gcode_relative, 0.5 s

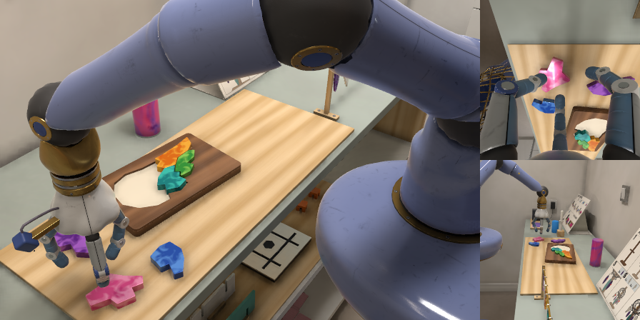R 440 341 73, 0 -1 -100, 86 -51 0, 57, tips 0 -32 146, 46 26 146, -21 12 146. Base. Camera -28 638 640, 47 -65 -60, -81 -59 0

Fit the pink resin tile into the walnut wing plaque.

G91 G1 X-3.1 Y10.7 Z-16.5 A-0.1 B0.1 C0.4 S56.5
